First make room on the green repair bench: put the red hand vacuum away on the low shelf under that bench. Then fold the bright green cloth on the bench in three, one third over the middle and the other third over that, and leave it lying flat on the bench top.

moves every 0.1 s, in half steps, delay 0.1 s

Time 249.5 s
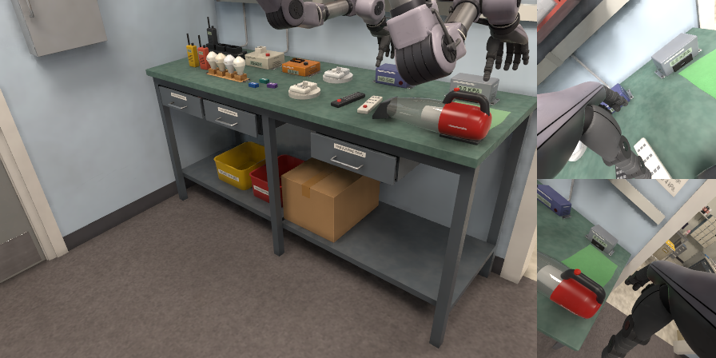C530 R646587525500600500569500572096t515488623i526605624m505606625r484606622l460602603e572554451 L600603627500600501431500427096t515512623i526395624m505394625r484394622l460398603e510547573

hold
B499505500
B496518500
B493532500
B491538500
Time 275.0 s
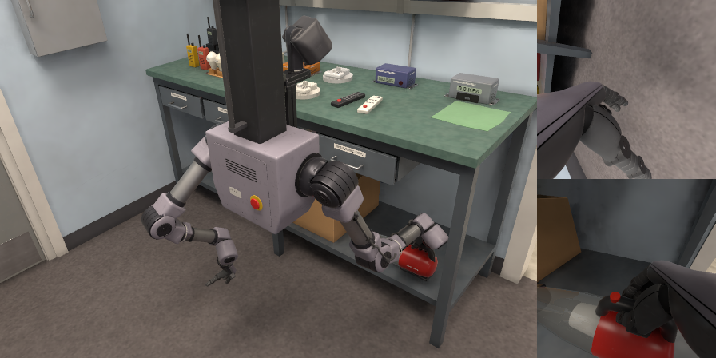C530 R630782581463586536570500572006t515534623i522560626m505551625r489550620l470555609e567721501 L424807569432574496448449431096t515512623i526395624m505394625r484394622l460398603e394698531

hold
hold
R503498500
R503502500
R504504502503498503500
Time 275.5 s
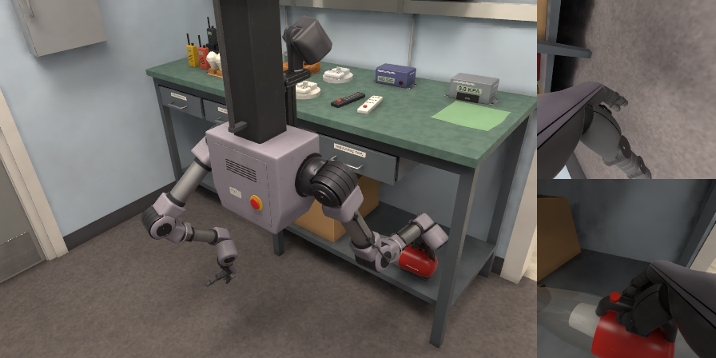C530 R630782581463586536570500572006t515534623i522560626m505551625r489550620l470555609e567721501 L424807569432574496448449431096t515512623i526395624m505394625r484394622l460398603e394698531

R504504502
R504504502
R503504500
R503504500
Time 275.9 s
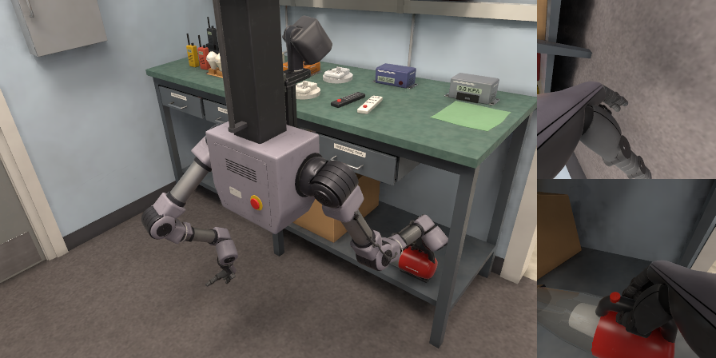C530 R630784581463586535569500572006t515534623i522560626m505551625r489550620l470555609e568720502 L424807569432574496448449431096t515512623i526395624m505394625r484394622l460398603e394698531

R503504500
R503506500
R501508501
R500494500
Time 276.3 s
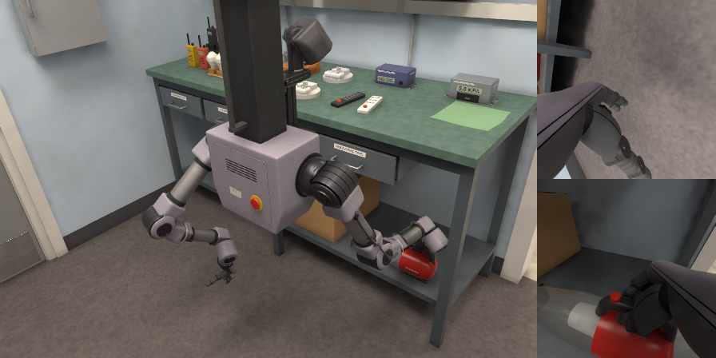C530 R631786581463586536569500572006t515534623i521559625m505550624r489550620l470555609e569720503 L424807569432574496448449431096t515512623i526395624m505394625r484394622l460398603e394697531

hold
hold
hold
hold
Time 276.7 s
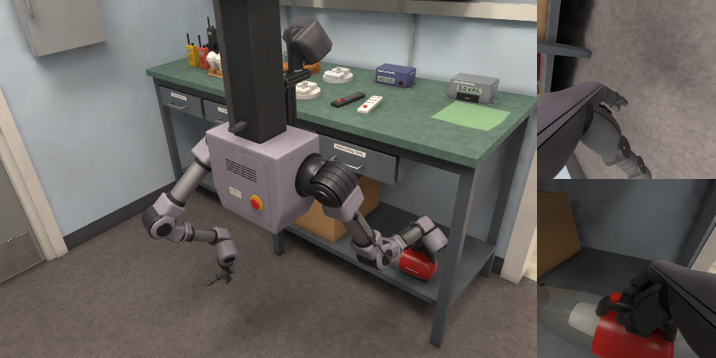C530 R630786581463586536569500572006t515534623i522559625m505550624r489550620l470555609e568720502 L424807569432574496448449431096t515512623i526395624m505394625r484394622l460398603e394698531

hold
R501500501500500500500t504521493i499482493m500498499r500503502
Rt501505499i500496499m500499500r500501501
Rt500499500i500501500m500501500r500501500
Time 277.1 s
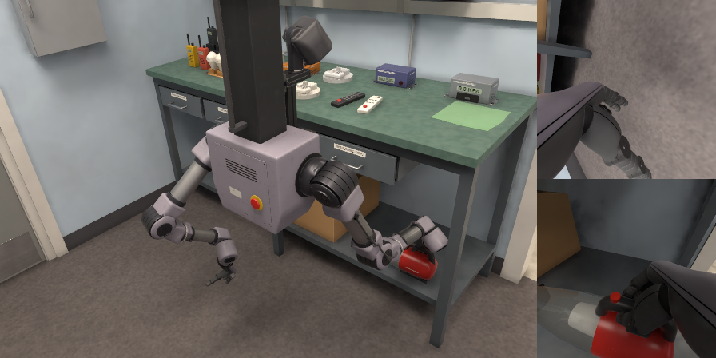C530 R630786581463586535569500572006t515534623i522559625m505550624r489550620l470555609e568720503 L424807569432574496448449431096t515512623i526395624m505394625r484394622l460398603e394698531

Rl500501500
Rt501501499i500501499m500501499r500501500l500502500
Rt501500500i500501500m500501500r500502500
Rt501498499i500504500m500504500r500505500l499504500
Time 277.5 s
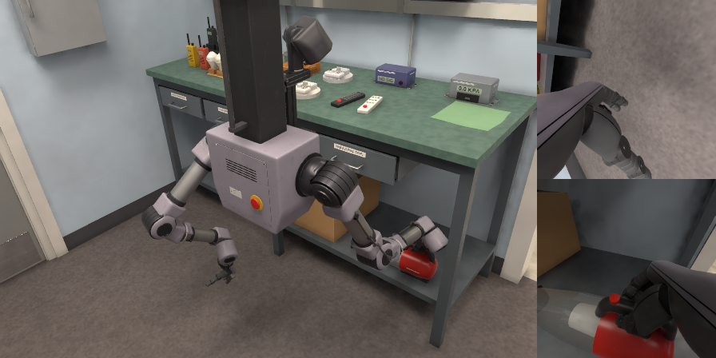C530 R630786581463586535569500572011t514531624i522561625m505552624r489551620l470556609e568720503 L424807569432574496448449431096t515512623i526395624m505394625r484394622l460398603e394698531

Rt501494500i501508500m500510500r499510500l498507500
Rt501490500i501509500m500518500r499512501l498511501
Rt501488501i501510500m500517501r499515501l497512501
Rt500489501i501510500m500515501r499516501l498511501
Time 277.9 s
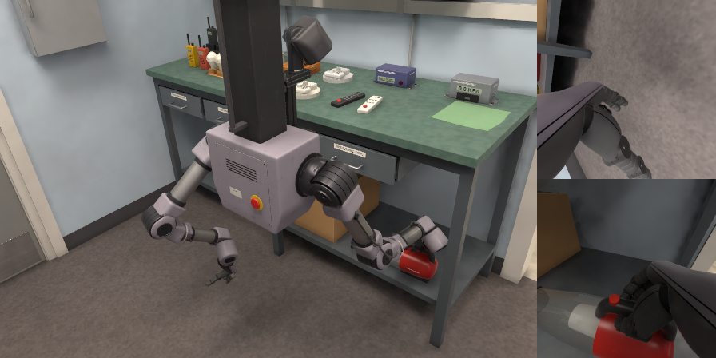C530 R631785581463586536569500572025t515525624i522568625m505562624r488560620l468564609e568720503 L425807570432574496448449431096t515512623i526395624m505394625r484394622l460398603e394698531

Rt500495501i501506500l498509500
Rt500499500r499507500
Rr500503500
hold
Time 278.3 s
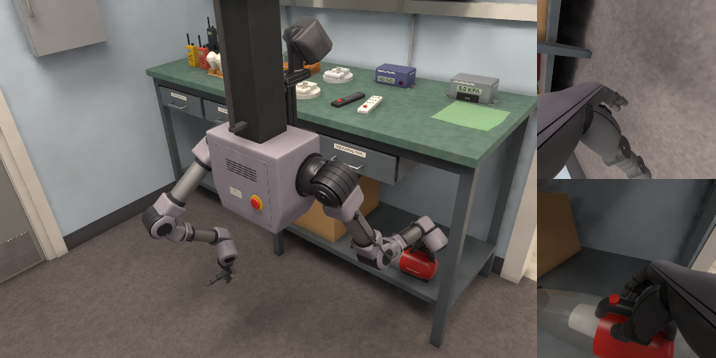C530 R630785581463586536569500572046t515516625i523577625m505577625r487576621l466576610e568720502 L424807570432574496448449431096t515512623i526395624m505394625r484394622l460398603e394698531

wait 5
R497500500
hold
hold
hold
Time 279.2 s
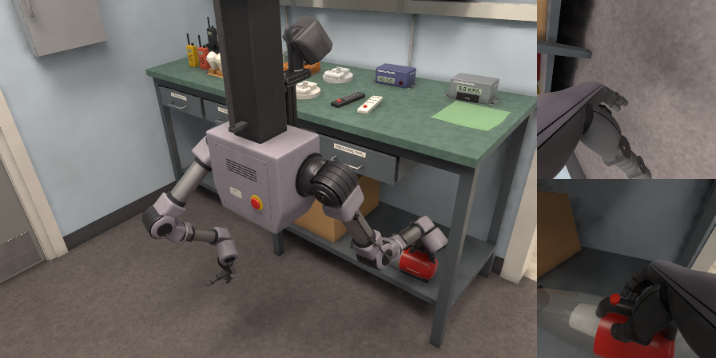C530 R630786581463586536569500572045t515517624i523577625m505577625r487577621l466577610e568720502 L425807570432574496448449431096t515512623i526395624m505394625r484394622l460398603e394698531

R503474497
R506446492
R505422485
R497416476499500499500
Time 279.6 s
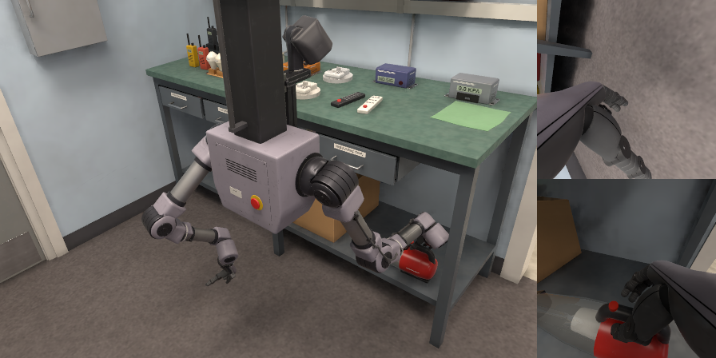C530 R631778580463586536569500572045t515517624i523577625m505577625r487577621l466577610e567721500 L425807570432574496448449431096t515512623i526395624m505394625r484394622l460398603e394698531

R476436455495500494500
R453462432488500489500
R435486419486500488500
R431496417486500488500
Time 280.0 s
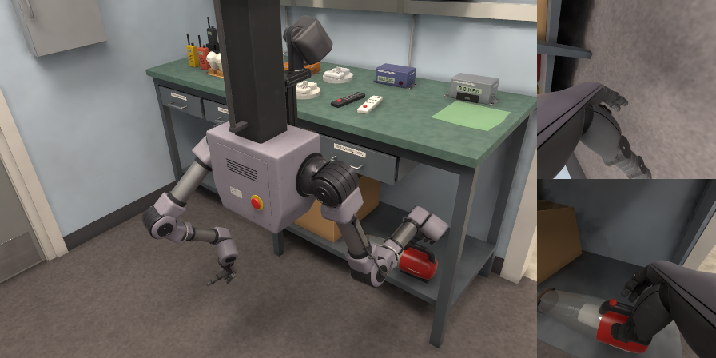C530 R625766569469590531570500572045t515517624i523577625m505577625r487577621l466577610e561725489 L425807570432574496448449431096t515512623i526395624m505394625r484394622l460398603e394698531

R431500417486498488500
R435498419485498486500
R435498419485500486500
R435500419486500488500
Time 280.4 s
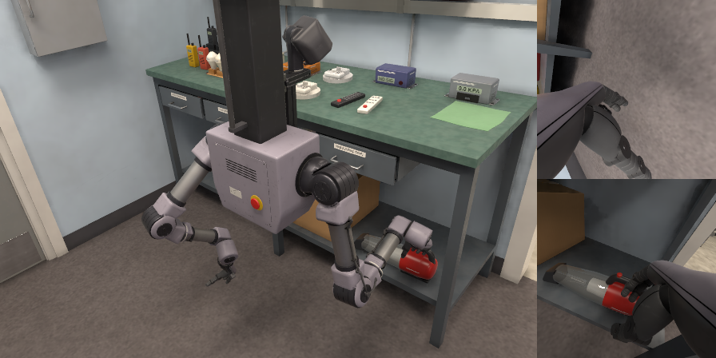C530 R612766552478595521570500572045t515517624i523577625m505577625r487577621l466577610e546728473 L425807570432574496448449431096t515512623i526395624m505394625r484394622l460398603e394698531

R432500418486498488500
R434500420486498488500
R440498427486500488500
R448498436489500488500
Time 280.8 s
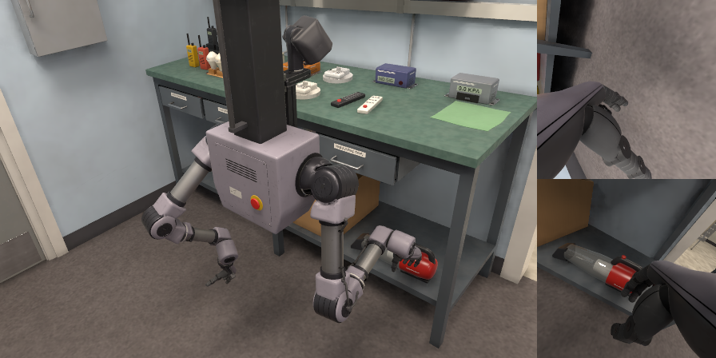C530 R598766534487598512570500572045t515517624i523577625m505577625r487577621l466577610e530725459 L424807569432573496448449431096t515512623i526395624m505394625r484394622l460398603e394698531

R463500453492500491500
R475502469
R489500485496500498500
hold
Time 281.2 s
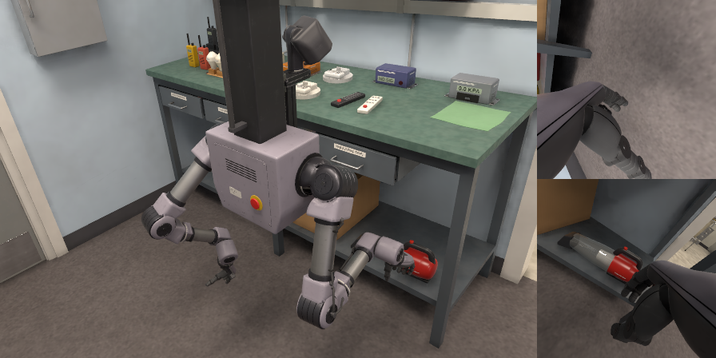C530 R591766525493599508570500572045t515517624i523577625m505577625r487577621l466577610e518721451 L424807569432574496448449431096t515512623i526395624m505394625r484394622l460398603e394698531

hold
hold
hold
R499496499 L499496499
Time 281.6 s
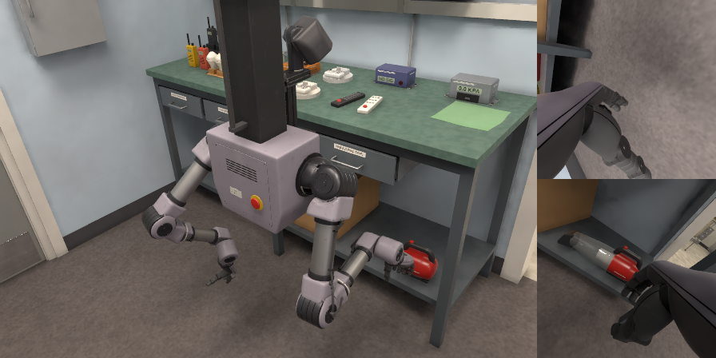C530 R591765525493600507570500572045t515517624i523577625m505577625r487577621l466577610e517721451 L425807570432574497448449431096t515512623i526395624m505394625r484394622l460398603e394698531

R500490500e502488496 L500490500e500490500
R500484500e502480496 L500484500e500482500
R500478500e501474499 L500478500e503476500
R500472500e500470497 L500472500e500472500
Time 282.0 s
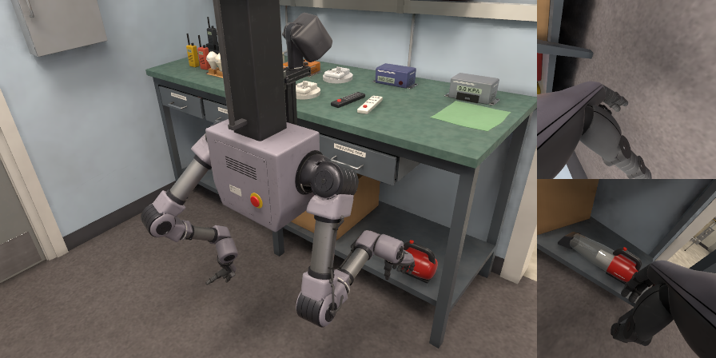C530 R591763525493600507570500572045t515517624i523577625m505577625r487577621l466577610e517719451 L424804570432574496448449431096t515512623i526395624m505394625r484394622l460398603e394696531

R500464500e501462499 L500462500e500464500
R500458500e501458499 L500458500e500458500
R500452500e501456499 L500454500e497454500
R500444500e503456497 L500446500e494450500
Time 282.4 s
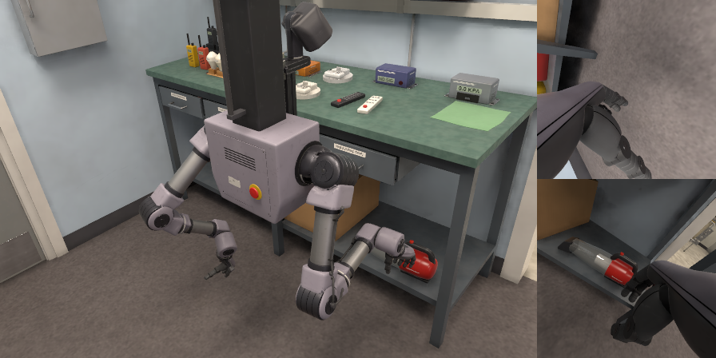C530 R591755525493600507570500572045t515517624i523577625m505577625r487577621l466577610e517712451 L424796570432574496448449431096t515512623i526395624m505394625r484394622l460398603e394688531

R500448500e501456499 L500448500e496452501
R500456500e501456499 L500454500e497456500
R500458500e500456500 L500458500e500458500
R500458500e500456500 L500458500e501456499
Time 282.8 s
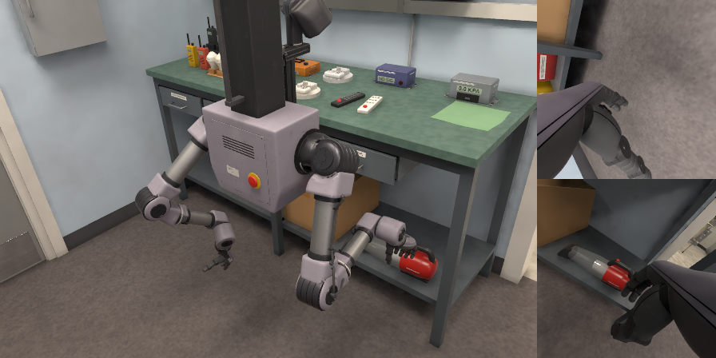C530 R591745525493600507570500572045t515517624i523577625m505577625r487577621l466577610e518703450 L424786570432574496448449431096t515512623i526395624m505394625r484394622l460398603e393679531

R500458500e500456500 L500458500e501456499
R500458500e500456500 L500456500e500458500
R500454500e501456499 L500454500e500454500
R500458500e500456500 L500458500e500458500
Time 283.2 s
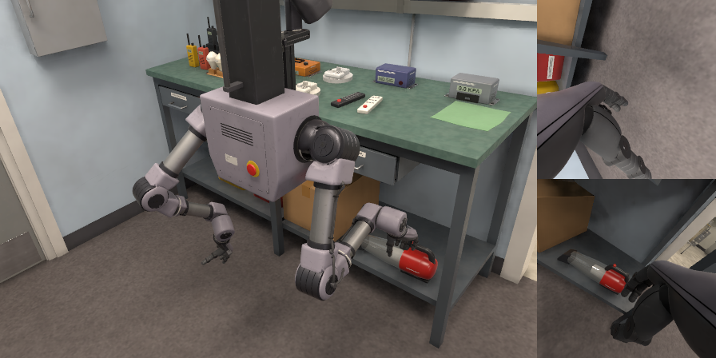C530 R591736525493600507570500572045t515517624i523577625m505577625r487577621l466577610e518694450 L424777570432574496448449431096t515512623i526395624m505394625r484394622l460398603e393669531

R500458500e500456500 L500458500e500458500
R499454501e500456500 L500454500e500454500
R499456501e501456499 L500456500e500456500
R500458500e501456499 L500458500e500458500
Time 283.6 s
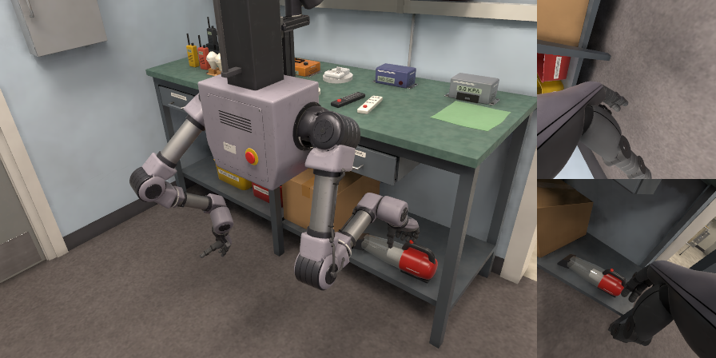C530 R591725525493600507570500572045t515517624i523577625m505577625r487577621l466577610e518682450 L424766570432574496448449431096t515512623i526395624m505394625r484394622l460398603e393658531

R500458500e501456499 L500460500e501458499
R500454500e501456499 L500456500e500456500
R500456500e501456499 L500454500e500456500
R500458500e501456499 L500456500e500458500
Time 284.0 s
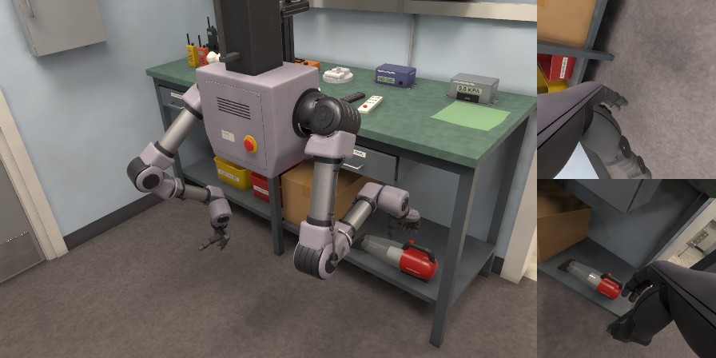C530 R591717525493600507570500572045t515517624i523577625m505577625r487577621l466577610e518675450 L425758570432574496448449431096t515512623i526395624m505394625r484394622l460398603e393651531

R500460500e500456500 L500460500e501458499
R500456500e501456499 L500458500e500456500
R500456500e501456499 L500456500e500456500
R500454500e501456499 L500454500e499456499
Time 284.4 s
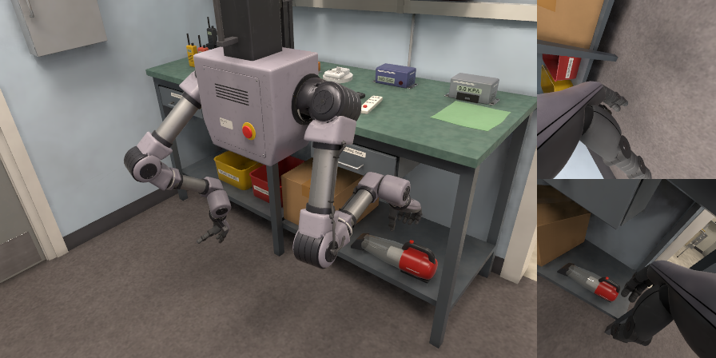C530 R591707525493600507570500572045t515517624i523577625m505577625r487577621l466577610e518664450 L424748570432574496448449431096t515512623i526395624m505394625r484394622l460398603e393640531

R500458500e500456500 L500456500e500456500
R500454500e500454500 L500454500e500454500
R500454500e500454500 L500454500e500456500
R500456500e500456500 L500456500e500456500
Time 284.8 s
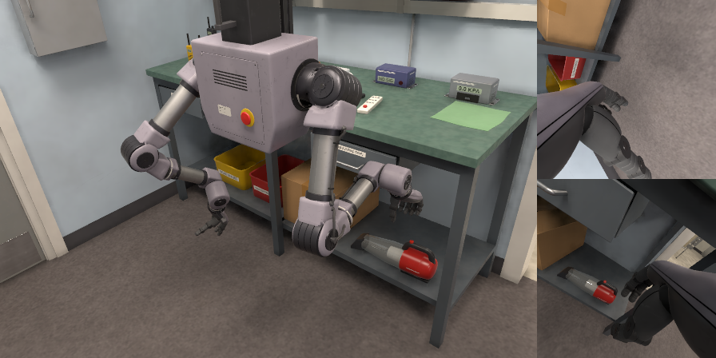C530 R591699525493600507570500572045t515517624i523577625m505577625r487577621l466577610e518657450 L424740570432574496448449431096t515512623i526395624m505394625r484394622l460398603e393633531

R500458500e501456499 L500458500e500456500
R500458500e501456499 L500458500e500458500
R500458500e500458500 L500458500e500458500
R500456500e500456500 L500456500e500458500
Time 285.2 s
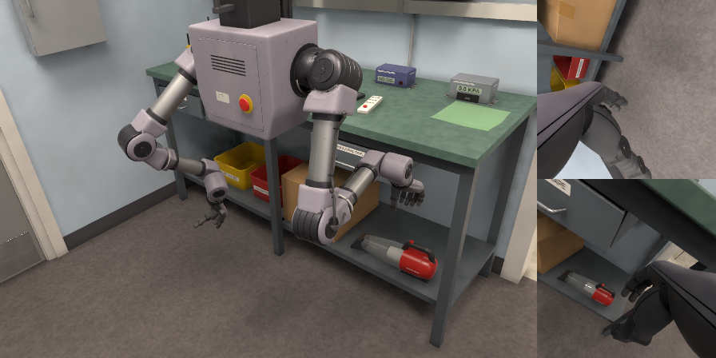C530 R591690525493600507570500572045t515517624i523577625m505577625r487577621l466577610e518648450 L425731570432574496448449431096t515512623i526395624m505394625r484394622l460398603e393624531

R499458501e500458500 L500458500e500458500
R499458501e500458500 L500458500e501458499
R500456500e501458499 L500458500e500458500
R500458500e501456499 L500458500e500458500
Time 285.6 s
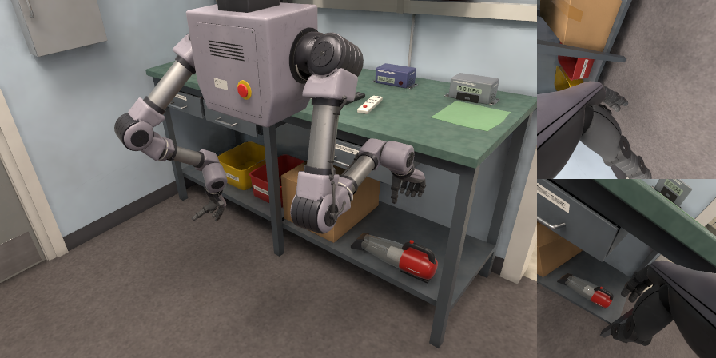C530 R591681525493600507570500572045t515517624i523577625m505577625r487577621l466577610e517639450 L424722570432574497448449431096t515512623i526395624m505394625r484394622l460398603e393615531

R500458500e501456499 L500458500e500458500
R500458500e501456499 L500458500e500456500
R500458500e501456499 L500458500e501458499
R500464500e500458500 L500464500e503462500
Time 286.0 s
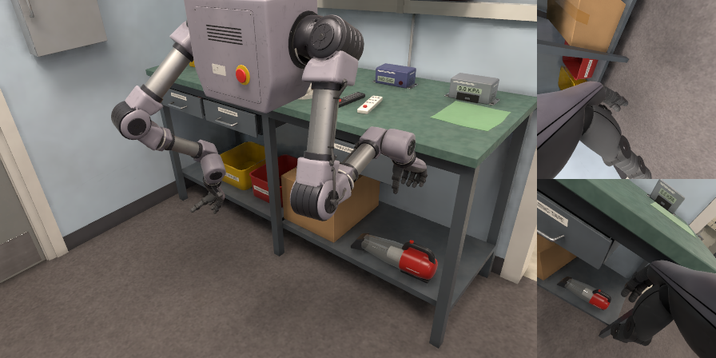C530 R591672525493600507570500572045t515517624i523577625m505577625r487577621l466577610e518630450 L424714570432574496448449431096t515512623i526395624m505394625r484394622l460398603e393606531

R500470500e499458501 L500468500e506464500
R500476500e500466500 L500476500e504472499
R500482500e500480500 L500484500e503482500
Re500492500 L500490500e500490500
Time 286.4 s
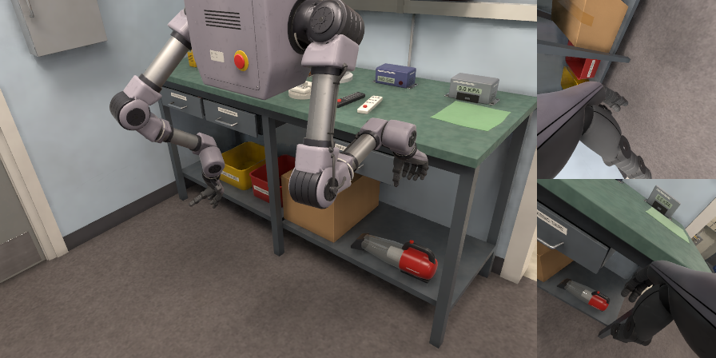C530 R591666525493600507570500572045t515517624i523577625m505577625r487577621l466577610e517622451 L424708570432574496448449431096t515512623i526395624m505394625r484394622l460398603e394599531

hold
hold
R500498500
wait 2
R500496500 L500496500
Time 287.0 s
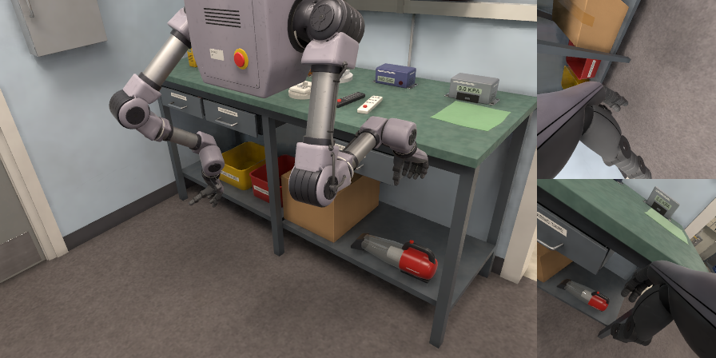C530 R591666525493600507570500572045t515517624i523577625m505577625r487577621l466577610e517621451 L424707570432574496448449431096t515512623i526395624m505394625r484394622l460398603e394598531

R500484500e501484499 L500484500e500484500
R501466501e501466499 L500468500e500468500
R501454501e501454499 L500454500e500454500
R500452500e501454499 L500452500e500454500
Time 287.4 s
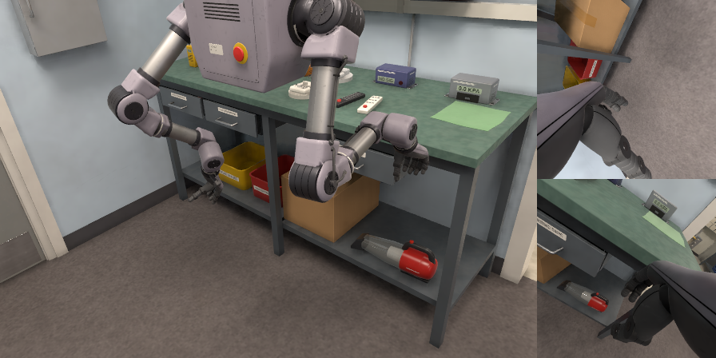C530 R591661525493600507570500572045t515517624i523577625m505577625r487577621l466577610e517618451 L424702570432574496448449431096t515512623i526395624m505394625r484394622l460398603e394594531

R500456500e499454499 L500454500e500456500
R500470500e500464500 L500470500e503468500
hold
hold
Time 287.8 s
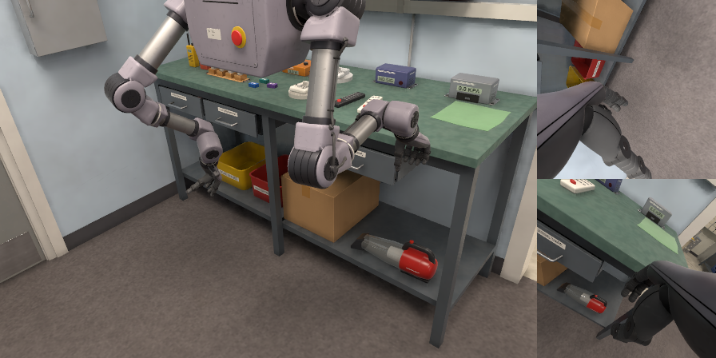C530 R591653525493600507570500572045t515517624i523577625m505577625r487577621l466577610e517609451 L424694570432574496448449431096t515512623i526395624m505394625r484394622l460398603e394585531

hold
hold
hold
R509474498500500497500t500498500i500502500m500502500r500502500l499502500
R517446495497500494500t500494500i501506500m500506500r499506500l499506500
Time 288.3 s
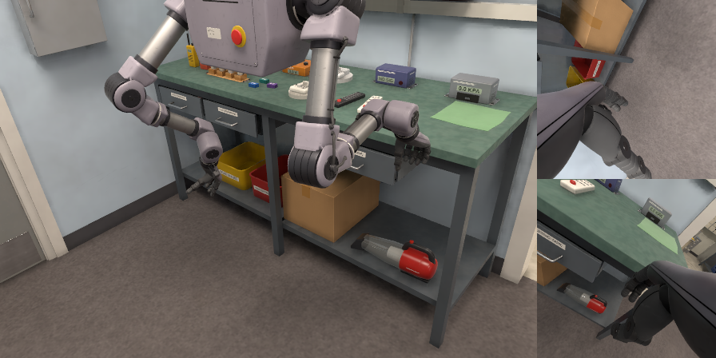C530 R591653525493600507570500572045t515517624i523577625m505577625r487577621l466577610e517608451 L424694570432574496448449431096t515512623i526395624m505394625r484394622l460398603e394585531

R527422494496500493500t500491500i501509500m500509500r499509500l499506500
R534410496495500491500t500489500i501510500m500511500r499511500l498509499
R544408507495498491500t500489500i501511500m500511500r499511500l498509499
R553420523493500493500t500489500i501511500m500511500r499511500l498510498
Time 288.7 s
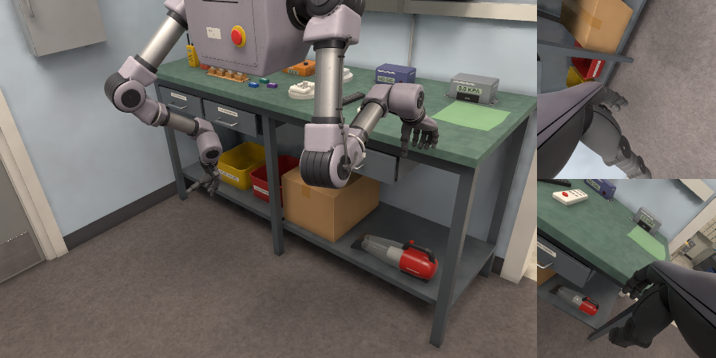C530 R596639524498600504570498572063t515508624i524586626m505586625r486586621l464584610e526608447 L424694570432574496448449431096t515512623i526395624m505394625r484394622l460398603e394585531

R565446546496500496500t500489500i501511500m500511500r499510500l498509497
R571472568t500489499m500511500r499511500l498509496
R574492576t500490499i501509499m500510500r499509500
R574498579l499506497
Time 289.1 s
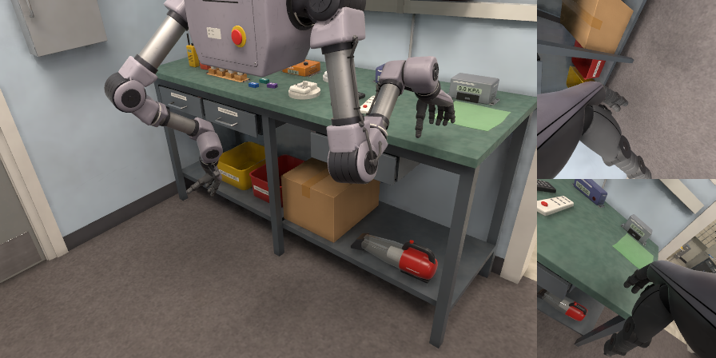C530 R609627532501600502569498572091t515494624i525600626m505600626r484600622l461597606e542613460 L425694570432574497448449431096t515512623i526395624m505394625r484394622l460398603e394585531

R571502579r500503500
R572504580
R571504579
R572504580
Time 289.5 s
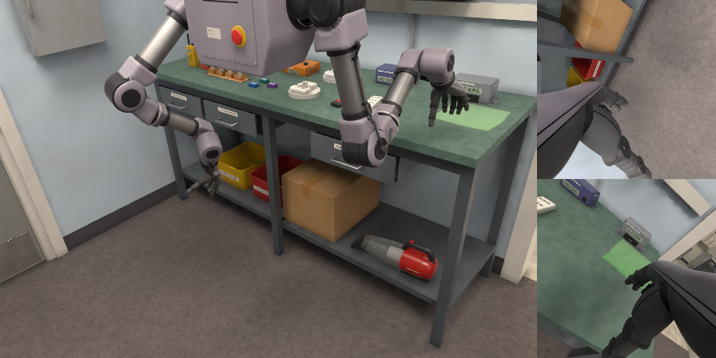C530 R624627549501600502569498572096t515488623i526606624m505606626r484606622l460602603e553615483 L425694570432574497448449431096t515512623i526395624m505394625r484394622l460398603e394585531

R572504580
R573504582
R574504579
R572506578
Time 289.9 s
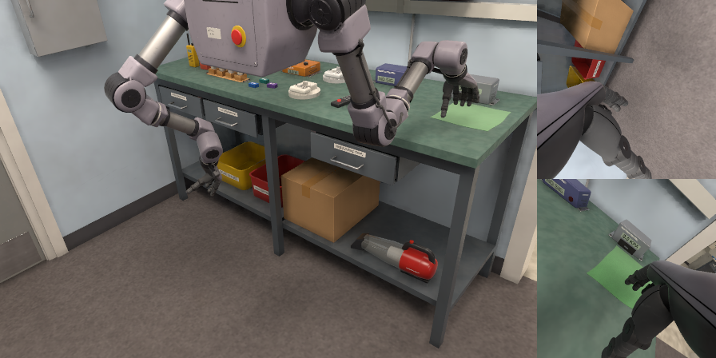C530 R639628565500600502569499572096t515488623i526606624m505606626r484606622l460602603e563610502 L424694570432574497448449431096t515512623i526395624m505394625r484394622l460398603e394585531

R571512576
R571518579
R572526578
R570532572
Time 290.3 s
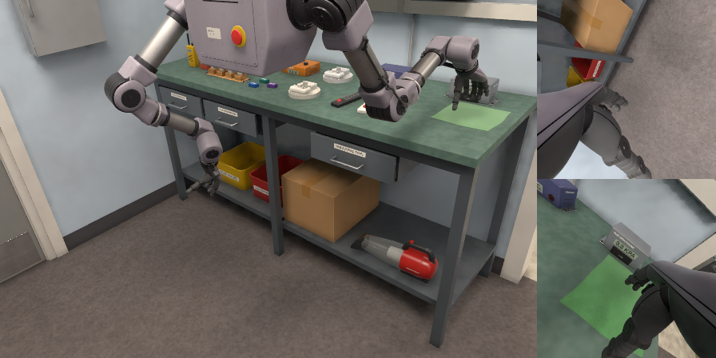C530 R654630582500600501569499572096t515488623i526606624m505606626r484606622l460602603e574599517 L424694570432574497448449431096t515512623i526395624m505394625r484394622l460398603e394585531

R558544558
R543552545
R521550524
R508542509
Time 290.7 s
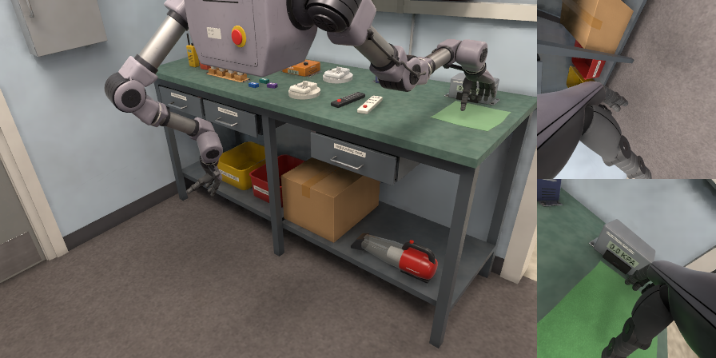C530 R667638594500600501569499572096t515488623i526606624m505606626r484606622l460602603e584583530 L425694570432574497448449431096t515512623i526395624m505394625r484394622l460398603e394585531

R501528499
hold
hold
hold
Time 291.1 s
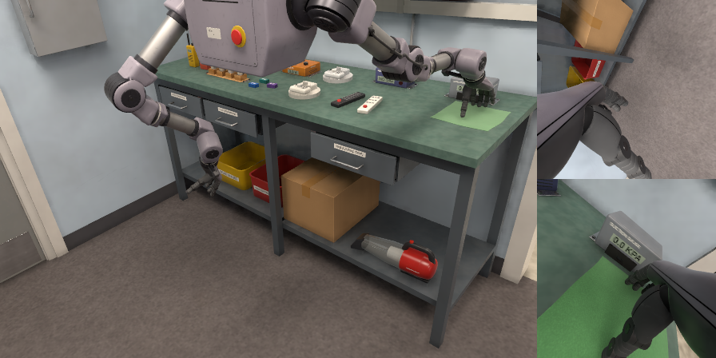C530 R668643595501600502569498572096t515488623i526606624m505606626r484606622l460602603e586580532 L424694570432574496448449431096t515512623i526395624m505394625r484394622l460398603e394585531

hold
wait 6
R500502500
R500506500
R500508500
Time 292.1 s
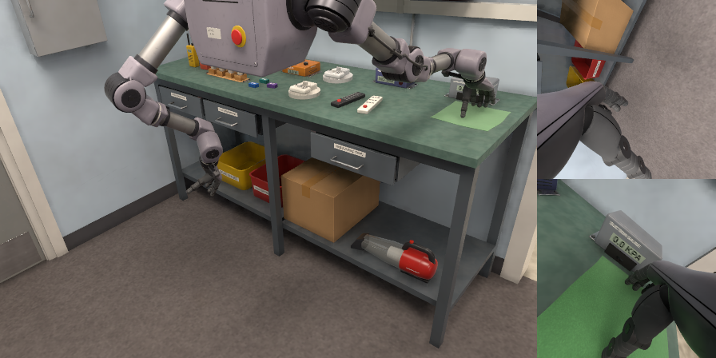C530 R668644595501600502569498572096t515488623i526606624m505606626r484606622l460602603e586580532 L424694570432574496448449431096t515512623i526395624m505394625r484394622l460398603e394585531

R500508500
R496508496
R489508491
R480512480
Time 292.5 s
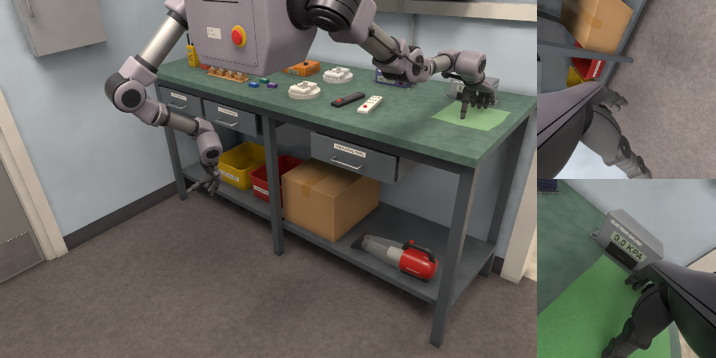C530 R668645595502600502569497572096t515488623i526606624m505607625r484606622l460602603e586580532 L425694570432574497448449431096t515512623i526395624m505394625r484394622l460398603e394585531

R473512473
R464512463
R457514455m500499500
R452514452
